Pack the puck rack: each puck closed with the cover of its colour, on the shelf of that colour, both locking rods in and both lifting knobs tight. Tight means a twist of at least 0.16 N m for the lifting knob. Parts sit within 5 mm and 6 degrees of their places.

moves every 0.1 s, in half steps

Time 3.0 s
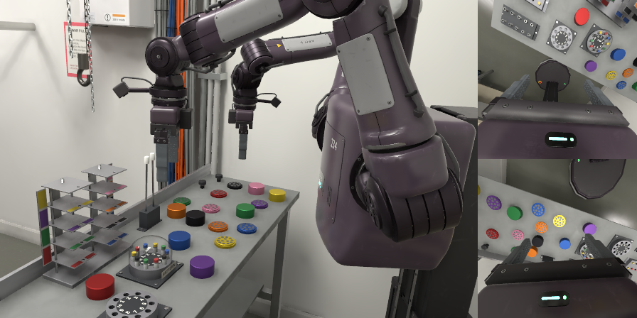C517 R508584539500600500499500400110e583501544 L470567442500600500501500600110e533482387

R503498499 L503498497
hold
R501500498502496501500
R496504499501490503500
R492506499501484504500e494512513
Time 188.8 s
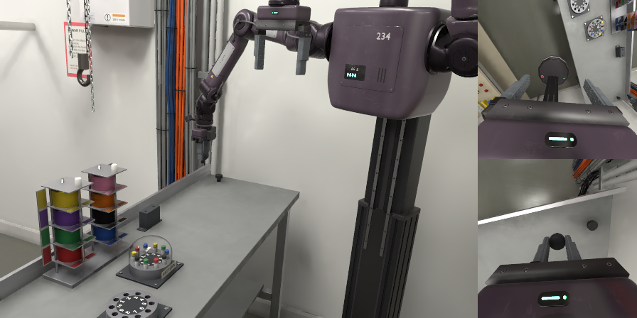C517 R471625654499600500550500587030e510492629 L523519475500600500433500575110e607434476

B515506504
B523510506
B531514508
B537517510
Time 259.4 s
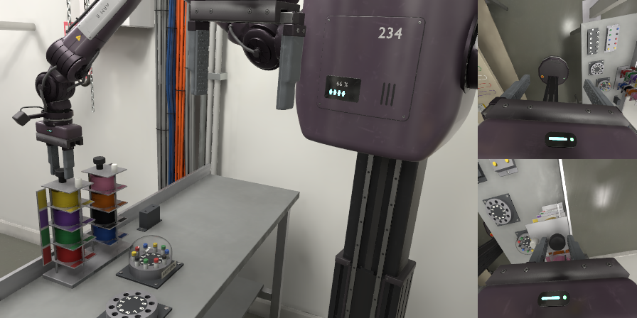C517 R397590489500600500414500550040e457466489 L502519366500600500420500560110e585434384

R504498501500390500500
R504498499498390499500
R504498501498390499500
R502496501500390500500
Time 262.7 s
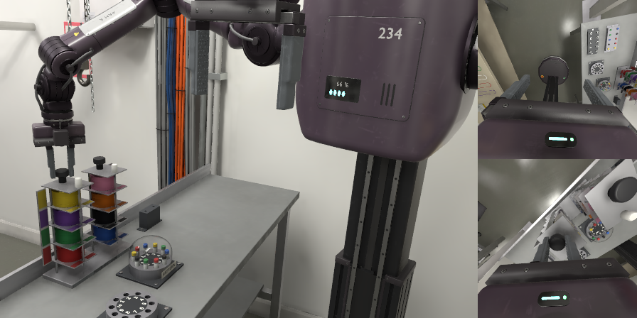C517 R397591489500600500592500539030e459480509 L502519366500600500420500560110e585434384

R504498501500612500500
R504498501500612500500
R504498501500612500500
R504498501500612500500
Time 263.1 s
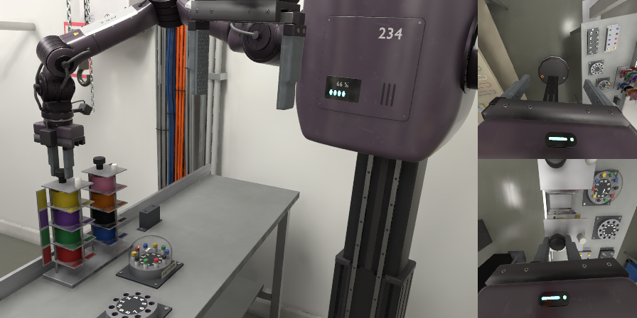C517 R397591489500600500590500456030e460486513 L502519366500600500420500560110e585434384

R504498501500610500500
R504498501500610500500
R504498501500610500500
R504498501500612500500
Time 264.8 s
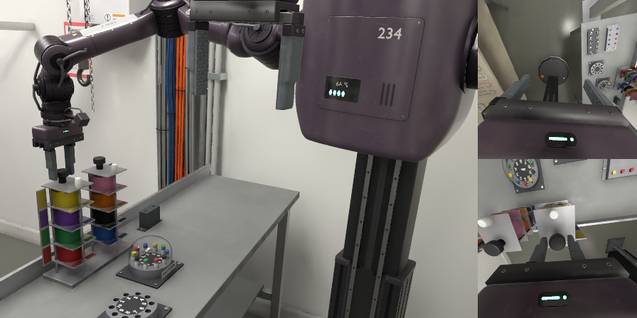C517 R397591489501600500457500410040e461492515 L502519366500600500420500560110e585434384

R504496499500452500500
R504496501499410502500
R504498501499392502500
R504498501500388500500
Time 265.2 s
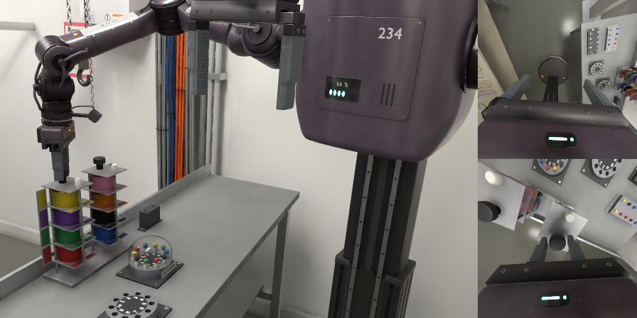C517 R397591489500600500523500403040e461490515 L502519366500600500420500560110e585434384

R504498501500390500500e492490487
R504496501500390500500
R506496500500388500500
R504496499499388502500
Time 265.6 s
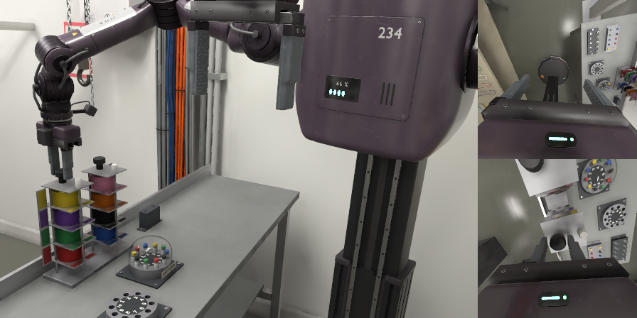C517 R397591489500600500588500453040e460486513 L502519366500600500420500560110e585434384

R504498499499388502500
R504498501499390502500
R506498502500390500500
R504496501500388500500
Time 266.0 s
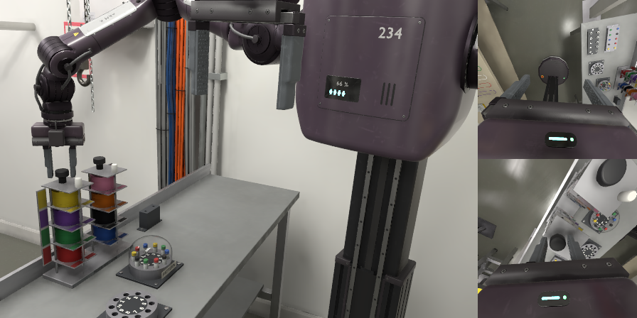C517 R397591489500600500594500535040e460482510 L502519366500600500420500560110e585434384

R504498499500388500500
R504496499499390502500
R504496501499390502500
R506498502500388500500
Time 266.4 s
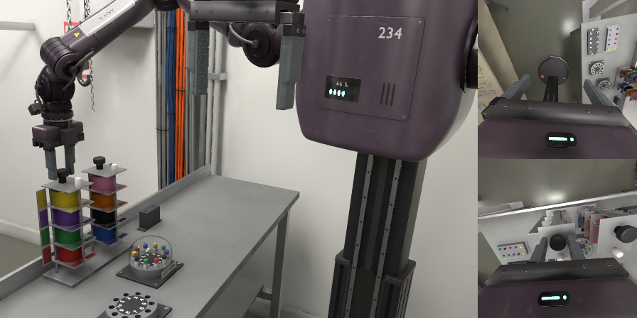C517 R397591489500600500535500594040e459476505 L502519366500600500420500560110e585434384

R506498502500390500500
R504496501500390500500e490476459
R504496501500388500500
R504498499500388500500
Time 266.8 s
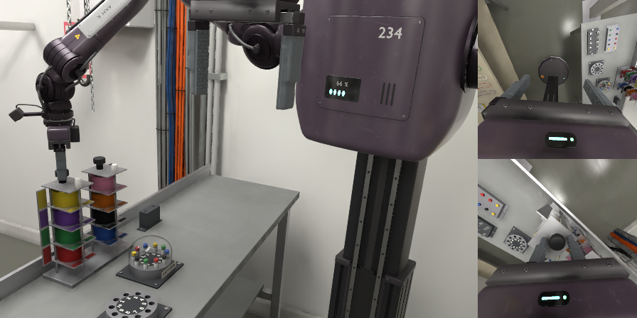C517 R397591489500600500452500588040e457470497 L502519366500600500420500560110e585434384

R504498499497390501500
R504498501497390501500
R504496501500390500500
R504496501500390500500
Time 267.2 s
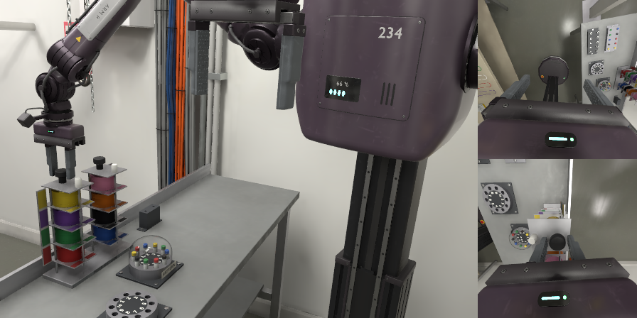C517 R397591489500600500403500522040e456466488 L502519366500600500420500560110e585434384

R502498501500390500500
R504498501500390500500
R504498501500388500500
R504498501500390500500
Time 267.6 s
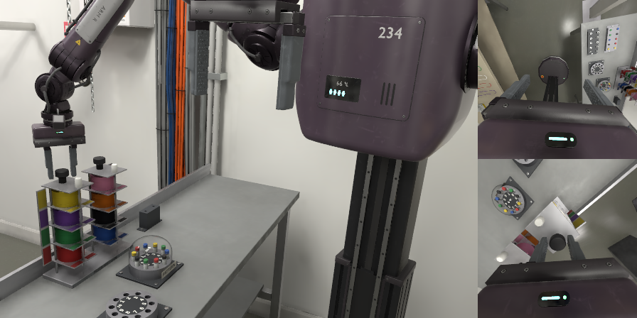C517 R397591489501600500419501441040e455465478 L502519366500600500420500560110e585434384

R502496501497390501500
R504496501498396499484
R504498501500436500500
hold
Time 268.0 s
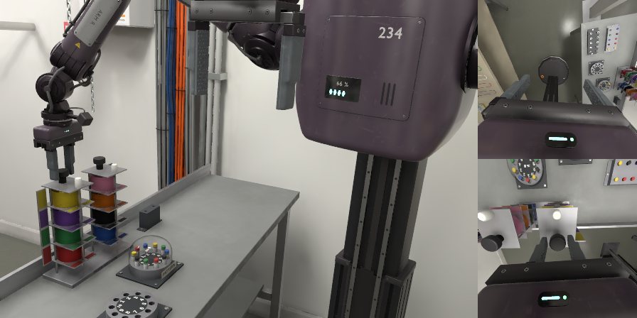C517 R397591489501600500466500406038e453467470 L502519366500600500420500560110e585434384

R504498501500498500500
hold
hold
R504496501500508500500
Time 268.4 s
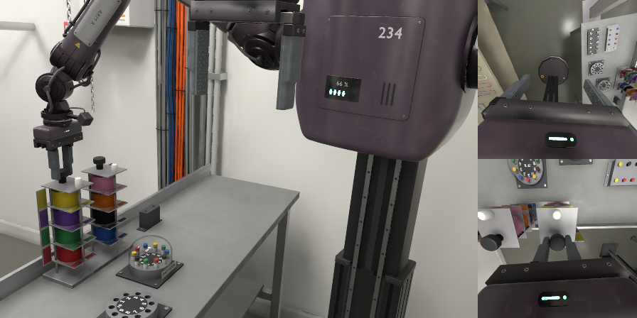C517 R397591489501600500466500406031e453467470 L502519366500600500420500560110e585434384

R504498501500548500492
R504498501500590500500
R504498501500608500500
R504498501500610500500
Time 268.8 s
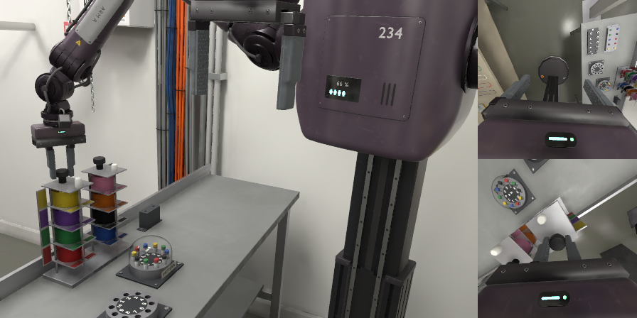C517 R397591489501600500415500447030e454466477 L502519366500600500420500560110e585434384

R504498501500610500500
R504498501500612500500e503506535
R504498501500612500500
R504498501500612500500
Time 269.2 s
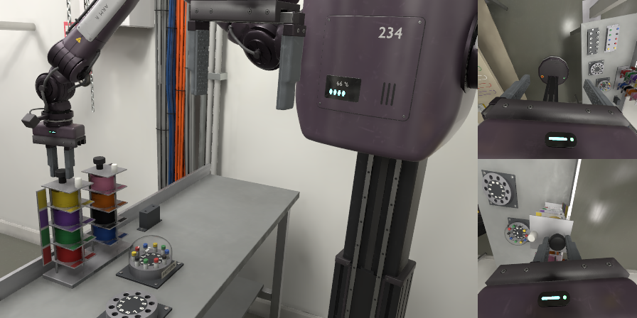C517 R397591489500600500402500519030e456466486 L502519366500600500420500560110e585434384

R504498501500612500500
R504498501500610500500
R504498501500610500500
R504498501500612500500
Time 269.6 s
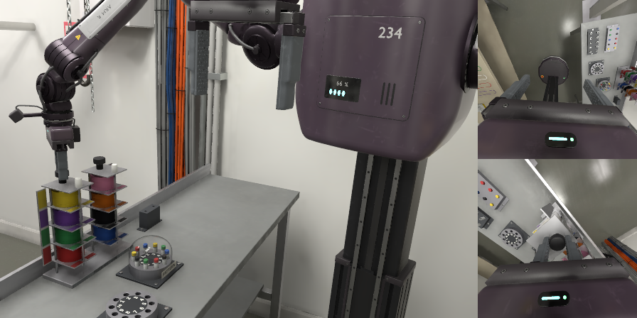C517 R397591489500600500459500591030e457469496 L502519366500600500420500560110e585434384

R504498501500612500500
R504498501500610500500
R504498501500610500500
R504498501500612500500
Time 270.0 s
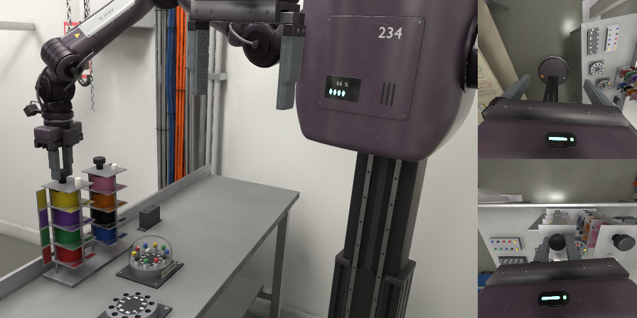C517 R397591489500600500532500595030e459475504 L502519366500600500420500560110e585434384

R504498501500612500500
R504498501500610500500
R504498501500612500500
R504498501500612500500
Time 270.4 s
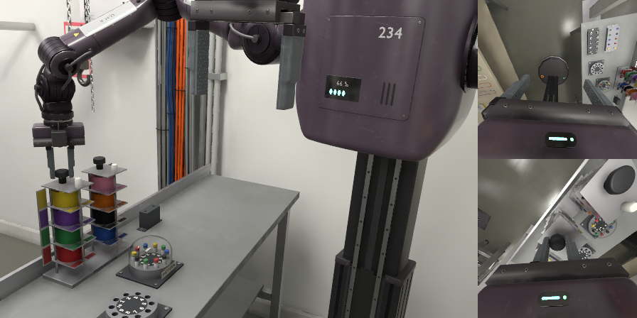C517 R397591489500600500596500528030e460481510 L502519366500600500420500560110e585434384

R504498501500610500500
R504498501500610500500
R504498501500612500500
R504498501500612500500
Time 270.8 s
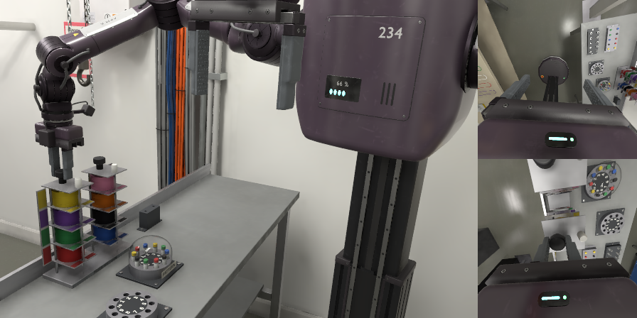C517 R397591489500600500584500446030e460487513 L502519366500600500420500560110e585434384

R504498501500610500500
R504498501500610500500
R504498501500612500500
R504498501500614500500
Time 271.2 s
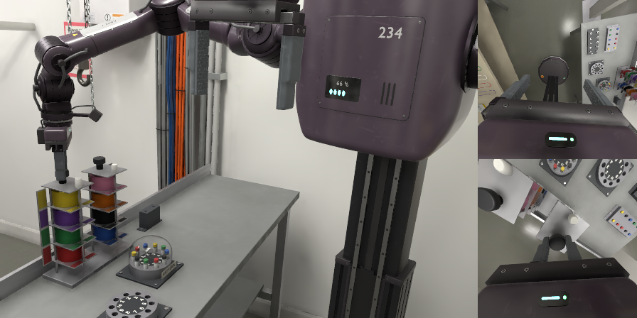C517 R397591489500600500517500401031e460490515 L502519366500600500420500560110e585434384

R504498501500616500500
R504498501500608500500
R504498501500568500500
R506498500
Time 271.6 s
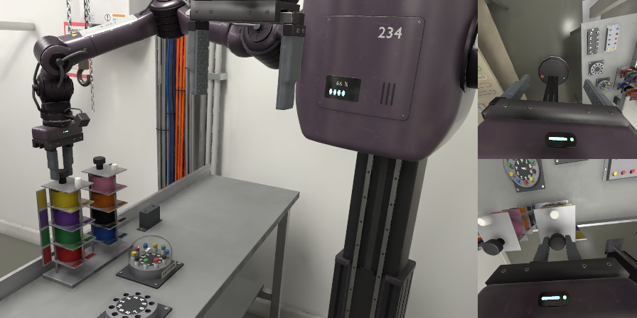C517 R397591489501600500459501409031e460492515 L502519366500600500420500560110e585434384

R506498500499506502500
hold
hold
R506498500500502500514
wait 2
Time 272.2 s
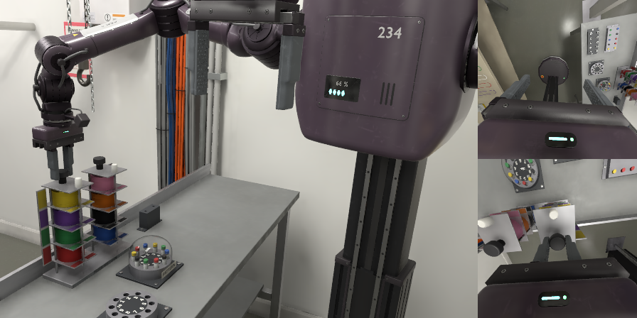C517 R397591489500600500457500410030e461491515 L502519366500600500420500560110e585434384

hold
hold
hold
hold
hold
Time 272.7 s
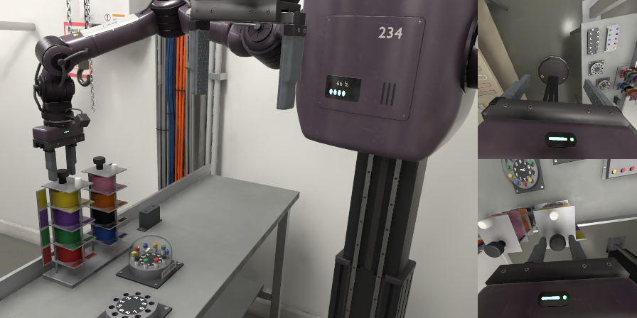C517 R397591489500600500456500410044e461492515 L502519366500600500420500560110e585434384

R502476501
R506450500500500500536
R519434494
R535432488
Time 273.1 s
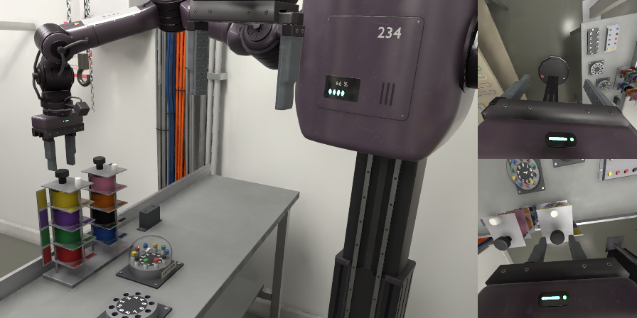C517 R398583488500600500456500410044e463487517 L502519366501600500420500560110e585434384

R553444480
R566462473
R561474476
R547482484
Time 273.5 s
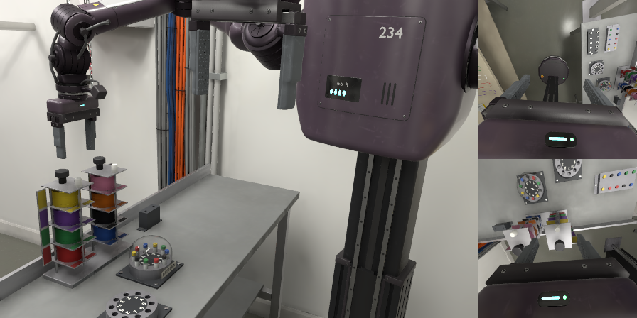C517 R410573483500600501456500410080e470478521 L502519366500600500420500560110e585434384

R526490492
R509498497
hold
hold
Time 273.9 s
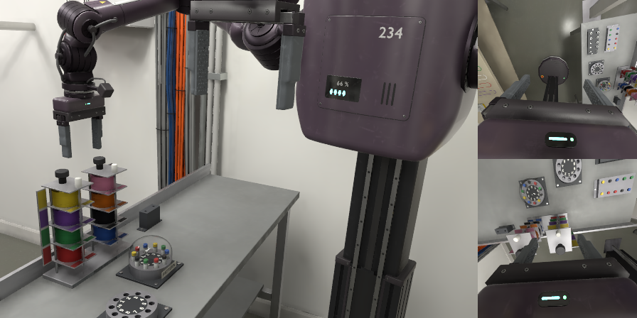C517 R413572482500600500456500410080e471477521 L502519366500600500420500560110e584434384

hold
hold
hold
hold
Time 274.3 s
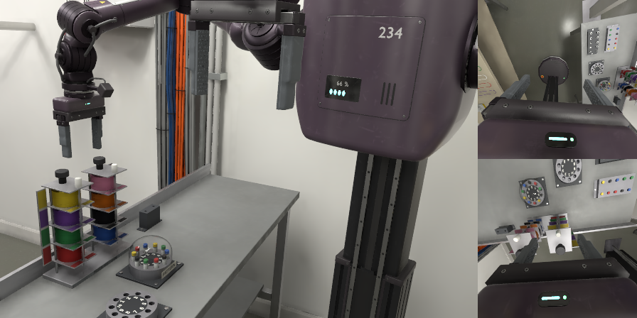C517 R413572482500600500456501410080e471477522 L502519366500600500420500560110e585434384

hold
hold
hold
hold
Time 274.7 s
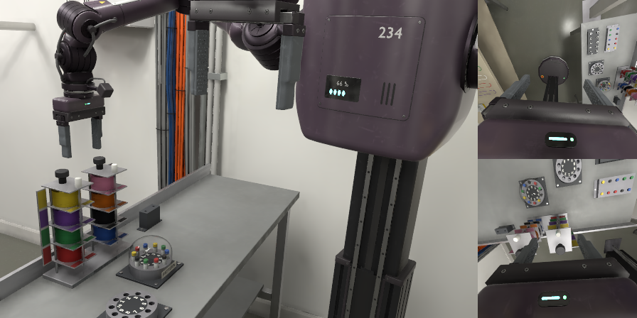C517 R413572482500600500456501410080e471477521 L502519366500600500420500560110e585434384

hold
hold
hold
hold
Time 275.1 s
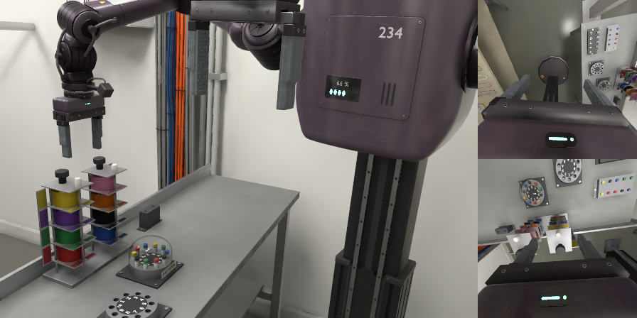C517 R413572482500600500456501410080e471477521 L502519366500600500420500560110e585434384

hold
hold
hold
hold
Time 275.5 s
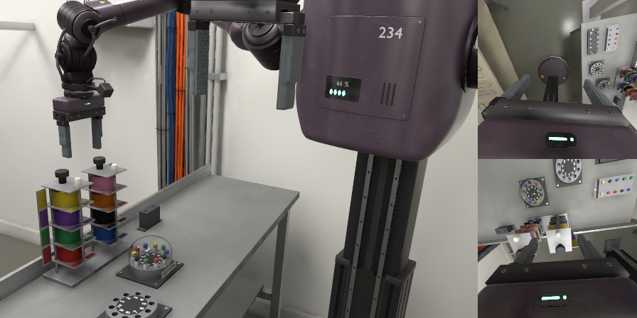C517 R413572482500600500456500410080e471477521 L502519366500600500420500560110e585434384

done
